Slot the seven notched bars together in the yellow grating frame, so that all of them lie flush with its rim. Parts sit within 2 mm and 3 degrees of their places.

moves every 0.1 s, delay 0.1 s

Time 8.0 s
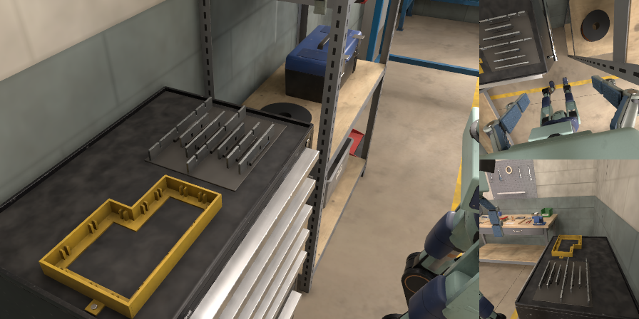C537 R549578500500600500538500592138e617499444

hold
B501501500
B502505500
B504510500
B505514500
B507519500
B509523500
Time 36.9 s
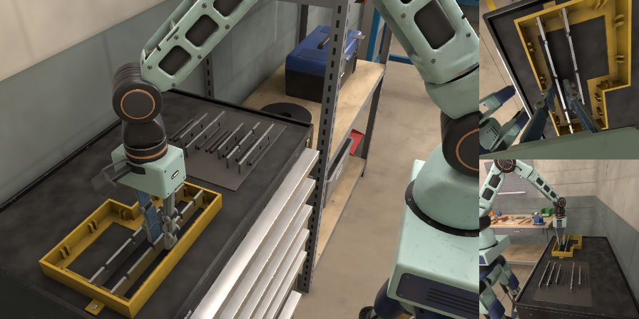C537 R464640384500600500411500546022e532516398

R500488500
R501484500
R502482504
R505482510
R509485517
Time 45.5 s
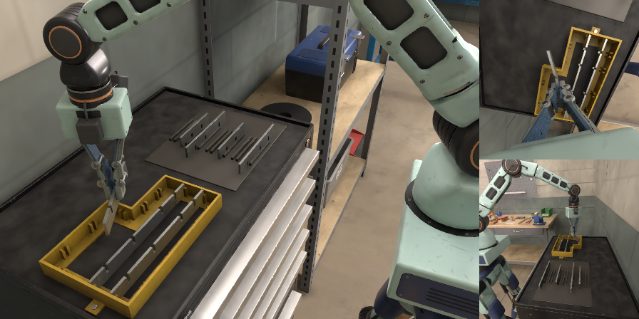C537 R442624395500600501600500498004e524521384

R487504485500518501500
R488506486500519501500
R488508486500519501500
R490511488500515500500
R492512492500511500500
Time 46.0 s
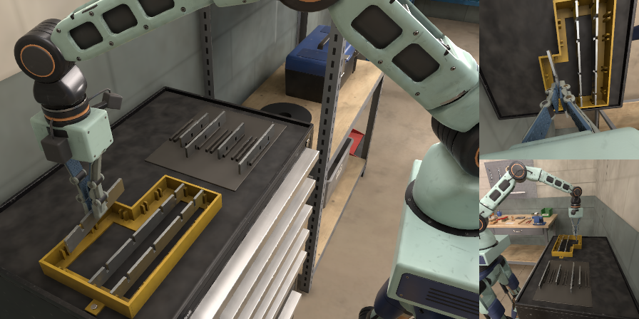C537 R435627387500600501593500463004e518527378

R496511495
R499507499
hold
R500500501
hold
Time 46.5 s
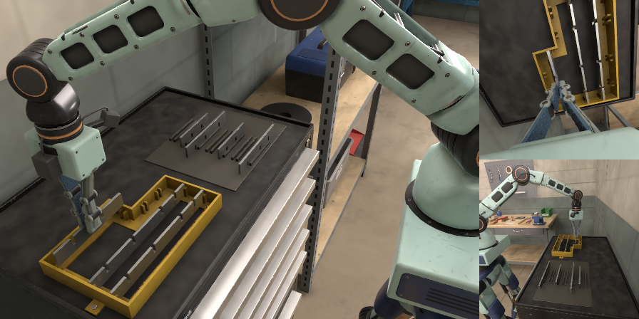C537 R433632385500600501589500454004e515530377

R500500500500501500500
hold
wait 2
R499500501
R499501501
R500502501
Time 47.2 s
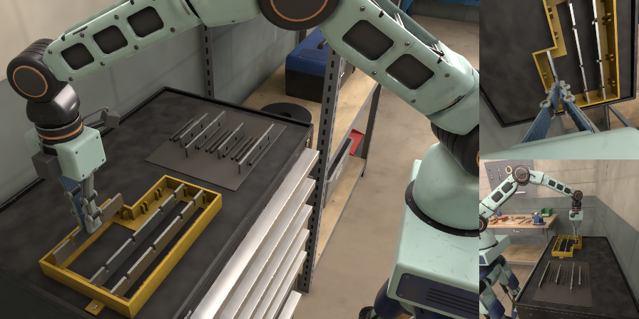C537 R433632385500600501589500454004e515531377

R500503500
R500503500
R500504500
R501504500
R501505500
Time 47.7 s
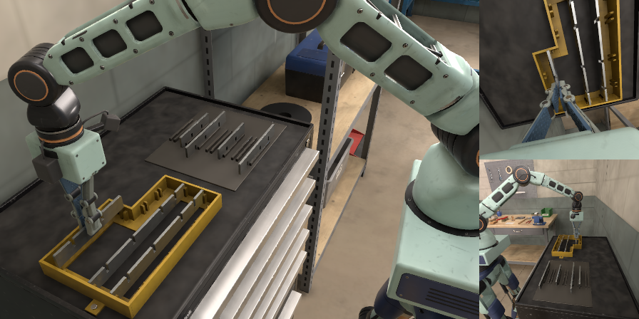C537 R433634385500600501589500454004e514532377

R501505499
R500505500
R500505500
R500506500499500500500
R500506500
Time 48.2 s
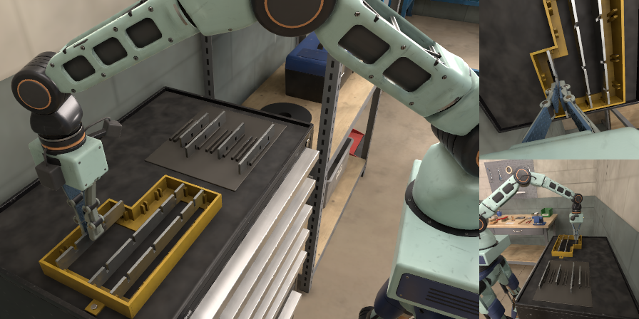C537 R433637385500600501589500454004e514532377

R500505500
R500505500
R500504500
R500503500
R500502500
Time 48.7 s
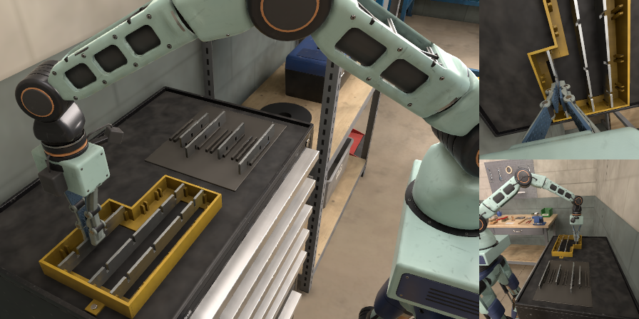C537 R433640385500600500589500454004e513534377

hold
R500500500
R500500500500500500500
hold
hold
R500500499
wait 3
R500501500500500500516
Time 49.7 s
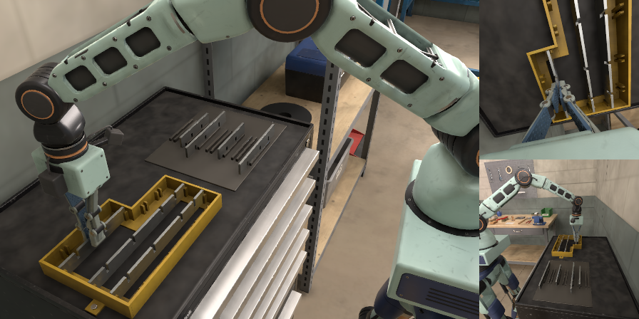C537 R433641385500600500589500454004e513534377

hold
hold
hold
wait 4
R500497500
R500493500
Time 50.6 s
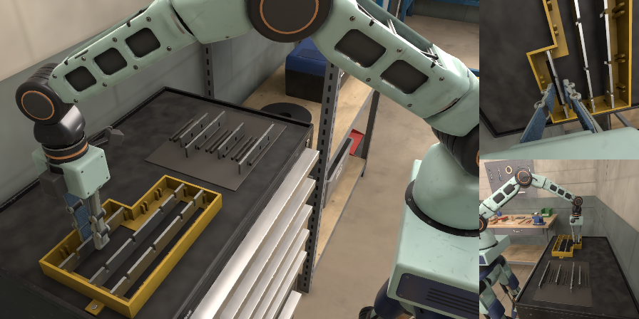C537 R433641385500600500589500454022e513534377

R500487500
R501482501
R503480505
R507481510
R513483518
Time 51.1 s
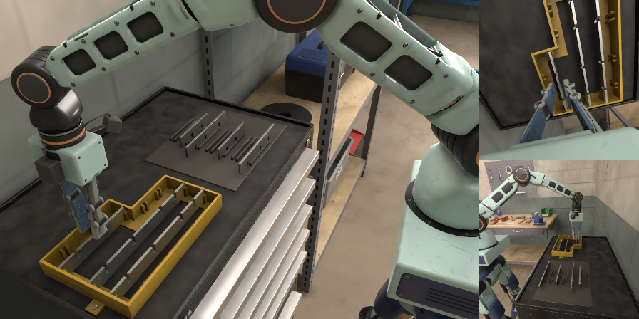C537 R434632386500600500589500454022e516529378

R518486523
R522489528
R525492532
R527495534
R528498535
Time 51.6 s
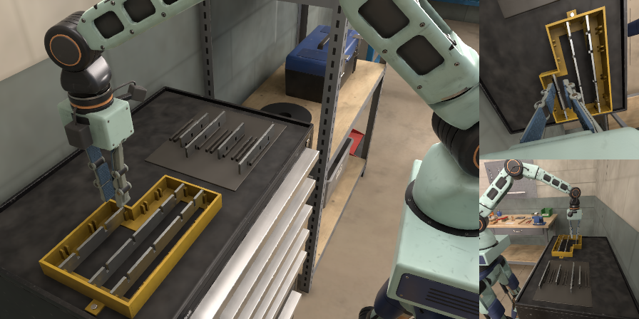C537 R445626401500600500589500454022e525520384

R528500535
R528501536
R528501537
R529500536
R529499536
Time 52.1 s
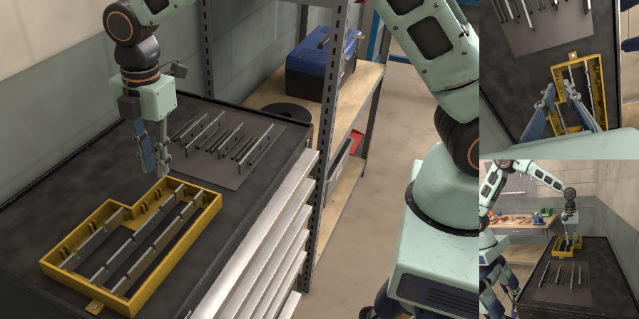C537 R459626418500600500589500454022e532515390

R528499536
R527500536
R527501536
R527501535
R528501535
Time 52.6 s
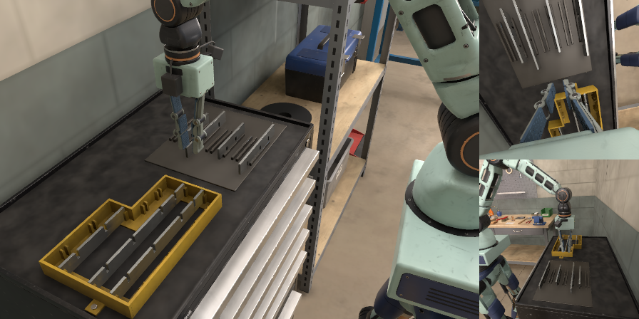C537 R474626438500600500589500454022e538511397

R528503533
R527506531
R524509529
R519512526
R513515519
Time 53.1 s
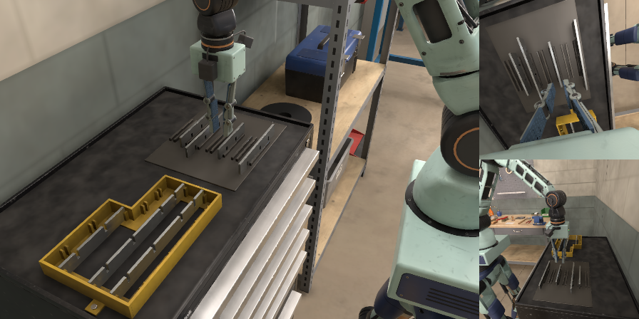C537 R489629455500600500589500454022e542510404

R509518513
R505518506
R501517502
R499513500e497505506
R499509500
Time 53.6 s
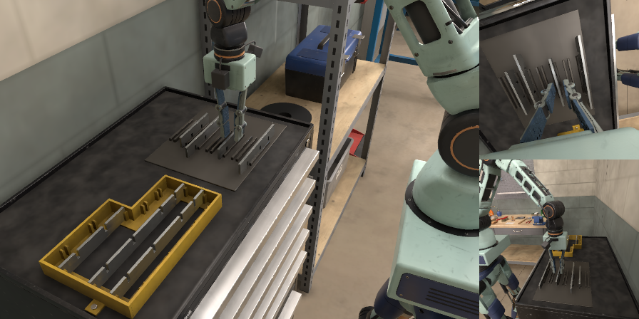C537 R493639462500600500589500454022e539514410

R500504501
hold
hold
R500500500500500500478
hold
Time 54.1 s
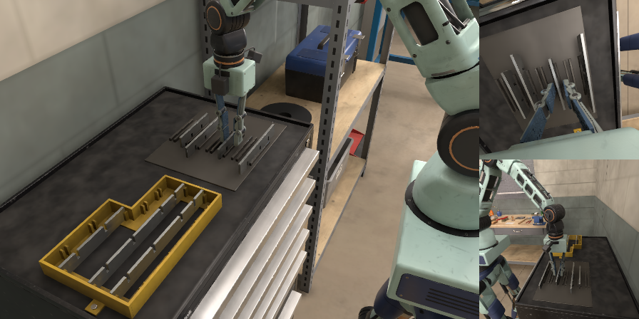C537 R493640462500600500589500454021e539515411

hold
hold
hold
hold
hold
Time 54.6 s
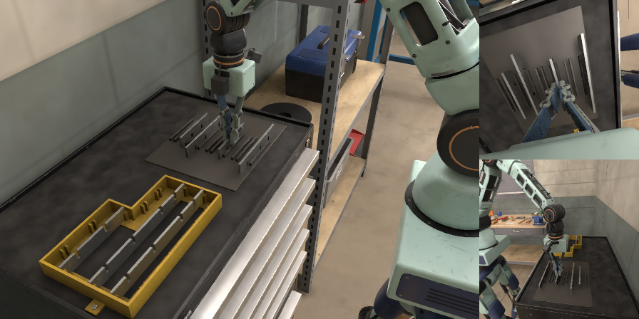C537 R493640462500600500589500454004e539515411

hold
R500497499
R500493499
R500487499
R500483499
R499480498
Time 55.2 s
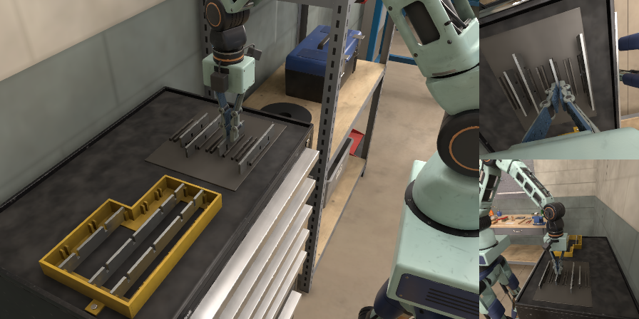C537 R493638461500600500589500454004e540514410

R497478495500499500500
R495480490500494500500
R493482486500489500500
R492486483500485500500
R492490481500482500500
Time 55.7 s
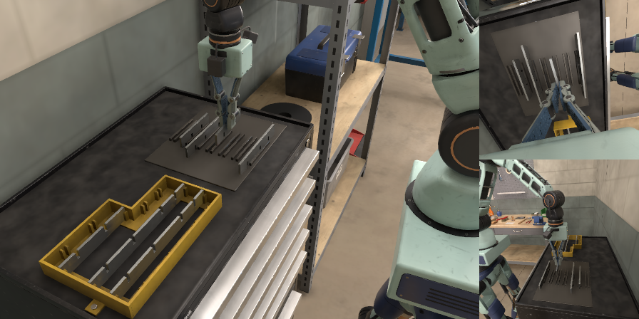C537 R491626457500600500593500464004e545509405

R493493480500481500500
R492494479500482500500
R491496479500482500500
R491498479500482500500
R490498479499482500500
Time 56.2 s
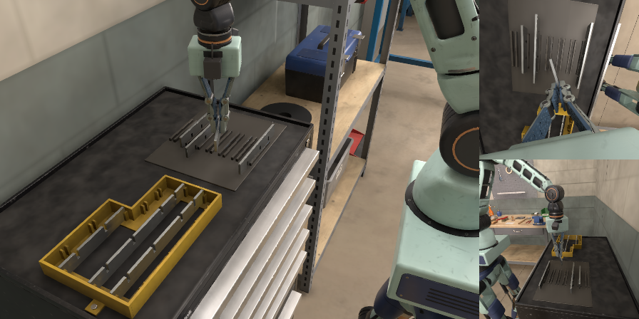C537 R487623446500600501600500495004e547507401

R490497479499481500500
R491498480500482500500
R491499480500482500500
R491499479500482500500
R490499478500482500500
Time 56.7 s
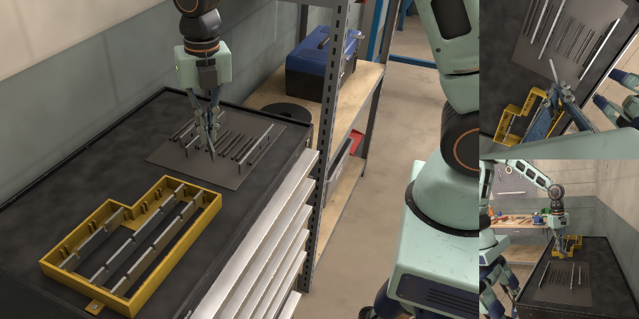C537 R481622434500600500594500533004e547506399

R491500479500482500500
R491502479499481500500
R492504479499481500500
R492504479500482500500
R491504478500482500500
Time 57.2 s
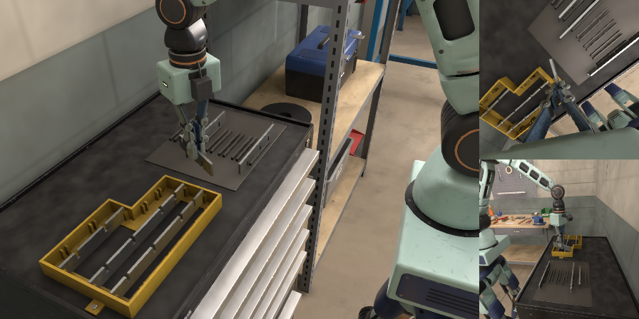C537 R476623423500600500577500563004e546507397

R491504479500482500500
R491506481500482500500
R492508482500483501500
R493511485500486501500
R495513490500489500500
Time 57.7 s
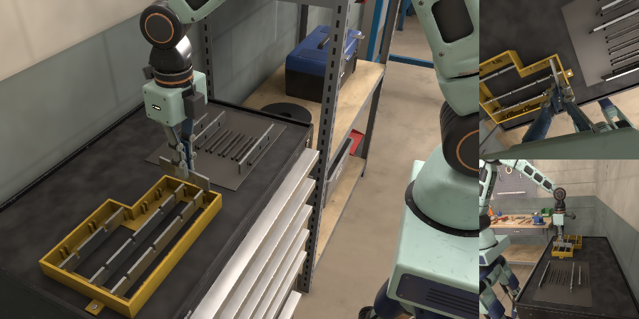C537 R471627412499600500552500585004e542508396

R498511495
R499508499
hold
hold
R500499500
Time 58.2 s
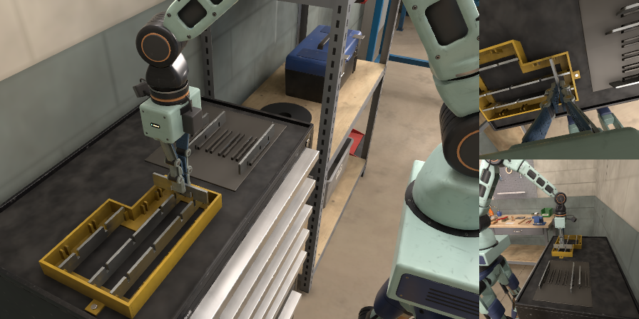C537 R470632410500600500546500589004e540510396

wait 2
R501500500500499500500
R501501499
R501502499
R500502499
R500502500
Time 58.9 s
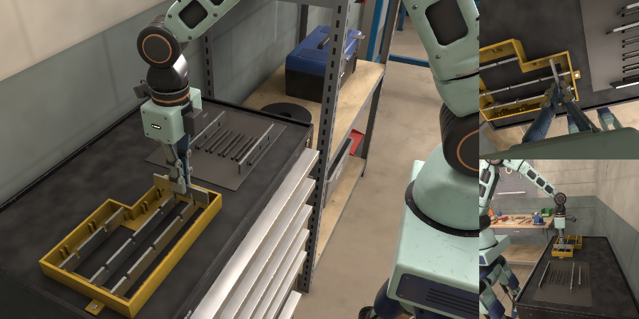C537 R471632410500600500546500589004e540510396

R500503500
R500504500
R500504500
R500505500
R500505500
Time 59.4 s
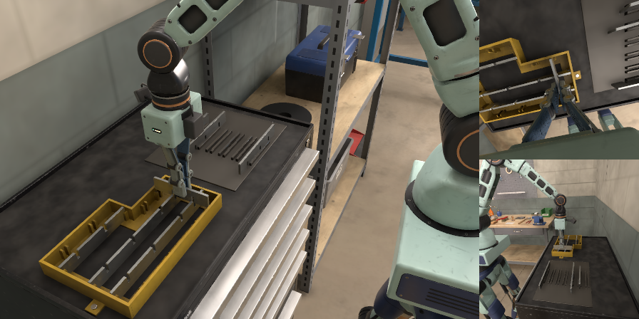C537 R471634410500600500546500589004e539510396

R500505500
R501506500
R501507500
R500507500
R500506500
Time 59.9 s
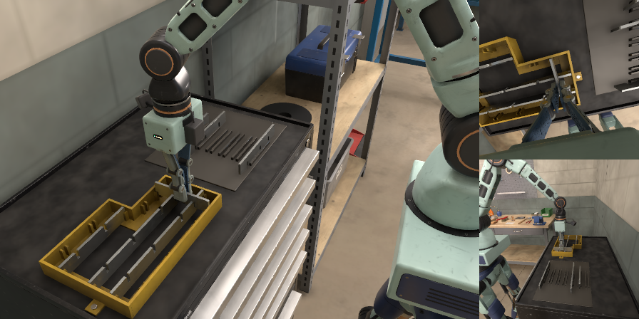C537 R471638410500600500546500589004e537512397

R500505500
R500504500
R500503500
hold
R500500500
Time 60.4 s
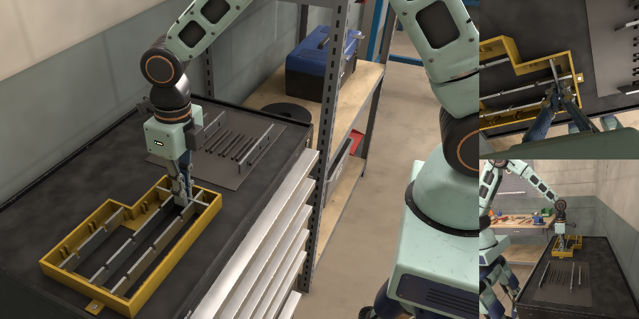C537 R471640410500600500546500589004e536513397

hold
hold
R500501500500500500516
hold
hold
hold
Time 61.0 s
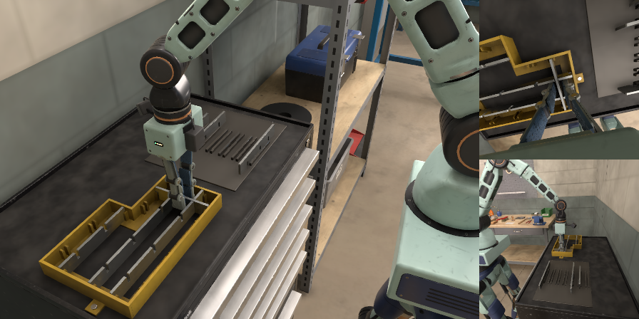C537 R471641410500600500546500589022e536513397

hold
hold
R500496499
R500493499
R500488500
R500484502
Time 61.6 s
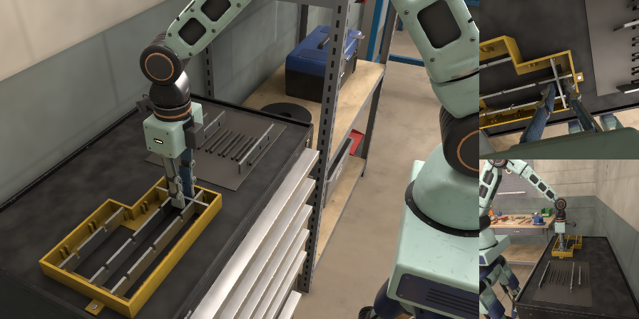C537 R471639409500600500546500589022e537512397

R500481507500496500500
R500481512500492500500
R500484519500487500500
R500488523500483500500
R500492526500481500500
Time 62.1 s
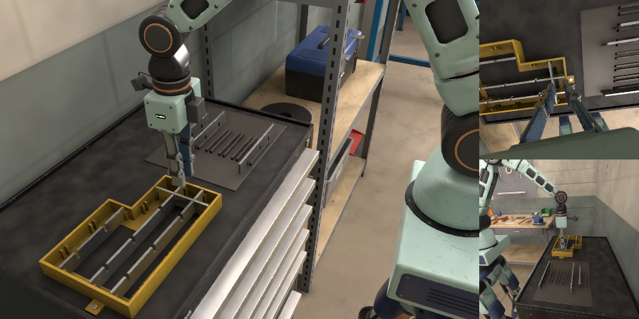C537 R471629416499600500532500595022e541510398

R500494526500481499500
R500496526500482500500
R500497528500481500500
R501498529500481500500
R500499528500481500500
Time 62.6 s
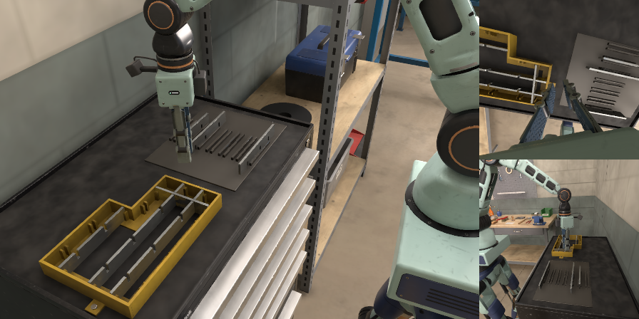C537 R471626431500600500496500600022e542511406

R500499528500482500500
R501500528501482500500
R501501528501481500500
R500500528500481500500
R501500529500481500500
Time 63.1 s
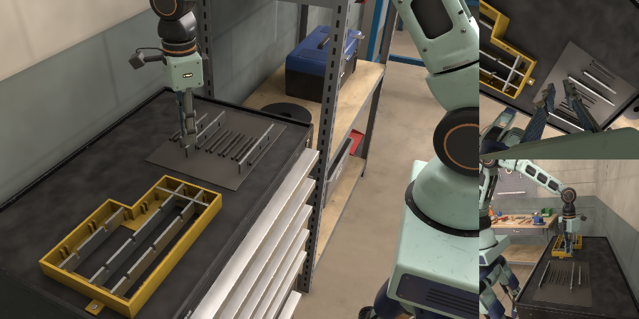C537 R471626447500600500459500591022e542515416

R501500529500481500500
R501501528500482500500
R500503528500482501500
R500505528500482501500
R500506528501481500500
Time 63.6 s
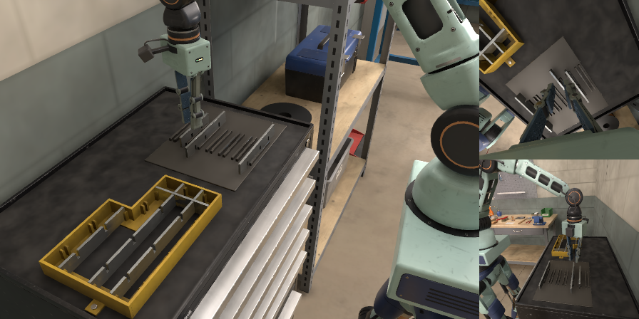C537 R472627461500600499432500574022e542519424

R499508527501481500500
R499511525500482500500
R500515521500485500500
R499518515500490501500
R499518508501495501500
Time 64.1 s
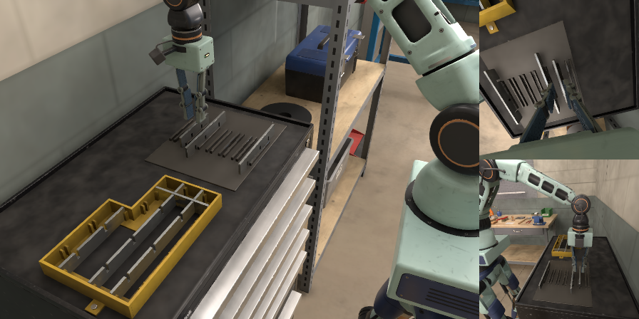C537 R472633474500600499413501549022e541527433

R500517503501498500500
R500514500
R501510500
hold
R500501500
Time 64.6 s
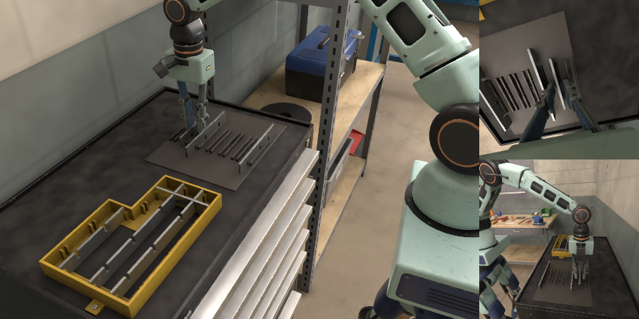C537 R472640476500600500411500546022e539531436

hold
R500500500500500500478
hold
hold
hold
hold
